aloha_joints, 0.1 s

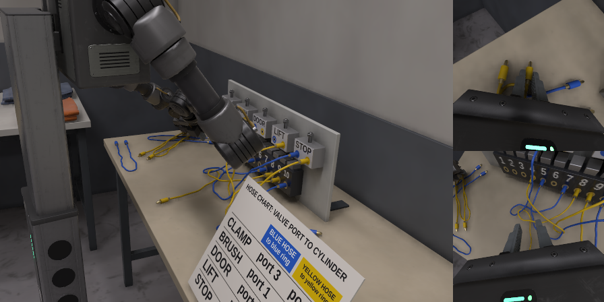R joints 33 18 -79 119 -26 -80 82, 400 21 196, 56 32 -76, 50 -87 0, 30. L joints 25 35 -41 51 -5 -35 76, 599 538 16, 53 36 -77, 56 -83 0, 13. Torso joints 944. Base. Camera -240 -1161 687, 48 80 -37, 86 -51 3
[0.442, 0.606, -0.713, 0.883, -0.089, -0.614, 1.333, 0.12, 0.584, 0.321, -1.377, 2.069, -0.450, -1.402, 1.433, 0.27, 0.944, 0.000, 0.000, 0.000]

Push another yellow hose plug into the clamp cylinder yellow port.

[0.425, 0.634, -0.696, 0.963, -0.111, -0.659, 1.340, 0.00, 0.585, 0.322, -1.380, 2.070, -0.449, -1.403, 1.435, 0.27, 0.944, 0.000, 0.000, 0.000]
